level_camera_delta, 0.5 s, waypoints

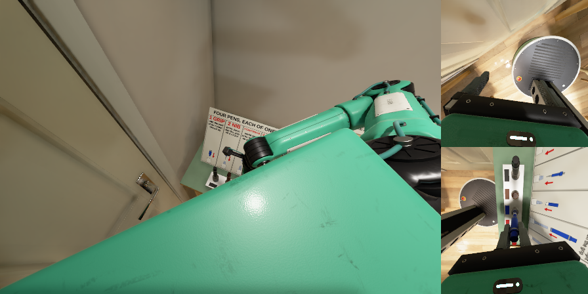R 97 675 254, -6 100 2, 21 0 98, 17. L -295 965 -122, 0 100 0, 90 0 43, 110. Base. Head -26 60. Camera 1671, 0 87 50, 100 0 0

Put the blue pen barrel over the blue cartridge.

R500508500500501501483 L500499499500500500500 B500500500
